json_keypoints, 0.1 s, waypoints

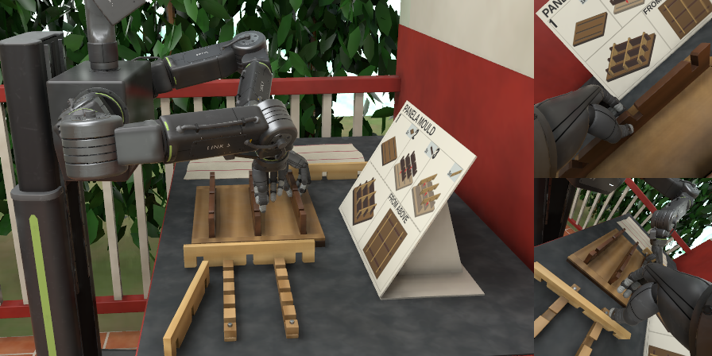R 420 -292 937, 0 0 -100, -12 99 0, 28, tips 13 19 105, 18 59 106, 3 59 106, -11 60 102, -23 62 92. L 483 -17 853, 5 -11 -99, -100 1 -5, 7, tips 12 -29 104, 18 -49 105, 3 -48 105, -10 -47 102, -24 -45 92. Base. Camera 480 -1431 1392, -4 94 -34, 100 4 -1
{"right": {"points": [419.8, -291.8, 1056.7, 422.6, -315.9, 936.7, 416.7, -268.5, 936.6], "thumb": [12.8, 18.9, 104.6], "index": [17.9, 59.2, 105.8], "middle": [3.0, 59.4, 105.6], "ring": [-10.9, 60.5, 101.8], "little": [-23.4, 61.5, 91.7]}, "left": {"points": [476.7, -3.9, 971.6, 469.1, -16.9, 851.8, 496.1, -17.3, 853.2], "thumb": [12.3, -29.2, 103.9], "index": [17.5, -49.4, 105.2], "middle": [3.0, -48.2, 105.2], "ring": [-10.3, -47.4, 101.7], "little": [-23.7, -45.3, 91.9]}, "base": [0.0, 0.0, 0.000]}

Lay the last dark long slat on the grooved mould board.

{"right": {"points": [419.8, -292.0, 1056.6, 422.3, -316.3, 936.7, 416.8, -268.5, 936.5], "thumb": [12.9, 19.0, 104.6], "ring": [-11.0, 60.5, 101.8], "little": [-23.5, 60.9, 91.6]}, "left": {"points": [476.7, -3.7, 971.1, 469.2, -16.8, 851.3, 495.9, -17.2, 852.7], "thumb": [12.5, -28.4, 103.6], "index": [17.5, -49.8, 105.2], "middle": [3.0, -48.7, 105.7], "ring": [-10.2, -46.9, 101.5], "little": [-23.8, -44.8, 91.9]}, "base": [0.5, 0.7, -0.001]}
